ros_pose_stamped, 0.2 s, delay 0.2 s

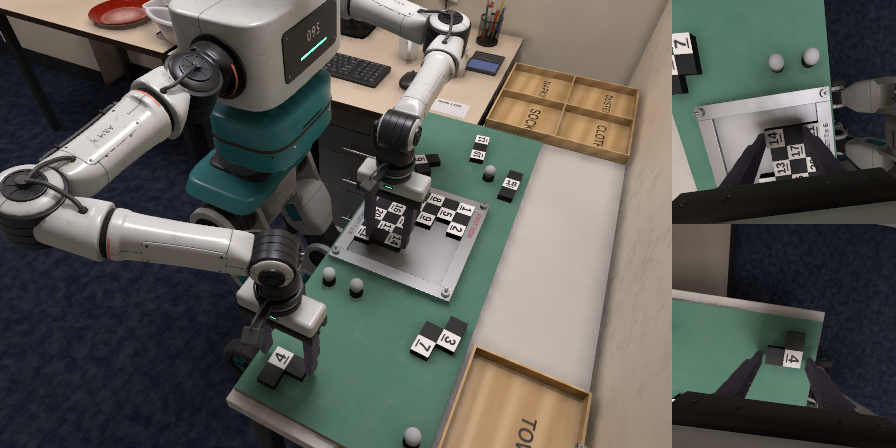R 327 -438 47, -1 0 -100, -100 1 1, 77. L 372 -117 59, 0 0 -100, -100 1 0, 66. Base. Camera 586 -760 788, -32 62 -72, 89 45 -1
right_pose: {position: {x: 0.3269, y: -0.4375, z: 0.0473}, orientation: {x: 0.704, y: -0.710, z: -0.003, w: 0.001}}
right_gripper: {position: 0.0775}
left_pose: {position: {x: 0.3721, y: -0.1166, z: 0.0590}, orientation: {x: 0.702, y: -0.712, z: -0.003, w: 0.000}}
left_gripper: {position: 0.0665}
base: {forward: 0.0000, left: 0.0000, turn_left: 0.000}

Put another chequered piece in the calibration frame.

right_pose: {position: {x: 0.3270, y: -0.4374, z: 0.0475}, orientation: {x: 0.704, y: -0.710, z: -0.004, w: 0.001}}
left_pose: {position: {x: 0.3723, y: -0.1164, z: 0.0533}, orientation: {x: 0.704, y: -0.710, z: -0.002, w: -0.003}}
left_gripper: {position: 0.0615}
base: {forward: -0.0001, left: 0.0000, turn_left: 0.000}
